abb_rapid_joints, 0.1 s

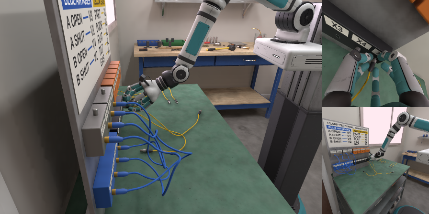R joints -19 60 95 19 -35 99, 780 197 138, 86 9 -51, -6 -96 -27, 30, tips 0 -23 147, 21 -7 146, 13 18 146, -13 19 146, -23 -8 147. Torso joints 850. Base. Camera 638 1001 520, 1 -90 -45, -100 -1 1
MoveAbsJ [-18.9,60.2,94.8,19.0,-35.4,99.3], vmax, fine, tool0;
g_MoveTo 30.2;
Set_thumb [0.0,-23.0,146.5];
Set_index [21.5,-6.8,146.4];
Set_middle [13.4,18.5,146.2];
Set_ring [-13.1,19.4,146.5];
Set_little [-23.4,-8.0,147.0];
Set_torso [849.5];
Set_base [0.0,0.0,0.0];

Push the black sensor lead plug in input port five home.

MoveAbsJ [-18.8,60.3,95.7,18.1,-36.6,100.0], vmax, fine, tool0;
g_MoveTo 38.7;
Set_thumb [0.0,-28.4,146.5];
Set_index [26.9,-8.8,146.4];
Set_middle [16.3,22.9,146.2];
Set_ring [-16.4,22.9,146.4];
Set_little [-27.1,-8.6,146.4];
